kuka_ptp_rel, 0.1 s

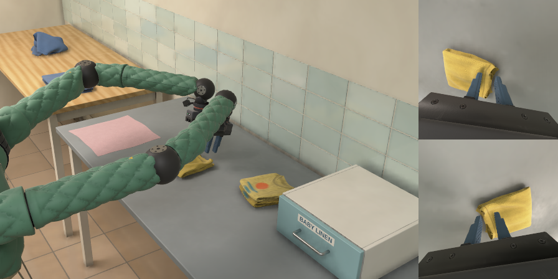R joints 96 -6 -92 47 109 -98 -52, 888 247 78, -25 4 -97, -93 -30 22, 28. L joints 106 48 -106 83 114 -91 -39, 858 346 79, -19 -17 -97, 93 29 -23, 28. Torso joints 462. Base. Camera 364 -1455 1020, 26 85 -45, 96 -29 1

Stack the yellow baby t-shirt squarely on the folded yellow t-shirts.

R: PTP_REL {A1 0.32, A2 0.79, A3 0.11, A4 1.59, A5 -0.37, A6 0.56, A7 0.69}
L: PTP_REL {A1 0.29, A2 0.35, A3 0.11, A4 0.78, A5 -0.48, A6 0.33, A7 0.41}
